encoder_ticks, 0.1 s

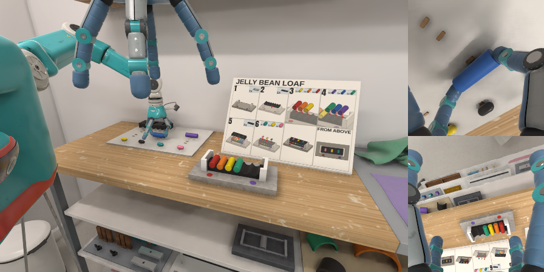R joints 108 29 -58 92 111 -106 2, 355 -2 327, 0 0 -100, 0 100 0, 126, tips 0 -73 123, 72 0 123, 0 72 123, -72 0 123. L joints 18 108 -48 101 -75 57 -27, 303 606 33, 0 0 -100, 88 -48 0, 52, tips 0 32 123, 103 0 101, 0 -33 123, -104 0 100. Torso joints 455. Base. Camera 381 -248 348, 13 92 -37, 99 -14 -1
3282,2375,1389,3094,3313,842,2071,126,0,-73,123,72,0,123,0,72,123,-72,0,123,2248,3281,1506,3197,1191,2699,1739,52,0,32,123,103,0,101,0,-33,123,-104,0,100,455,0,0,2048

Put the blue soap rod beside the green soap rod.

3282,2374,1389,3093,3312,842,2070,126,0,-73,123,72,0,123,0,72,123,-72,0,123,2268,3307,1529,3213,1212,2738,1690,37,0,24,121,104,0,101,0,-21,120,-106,0,98,455,0,0,2048
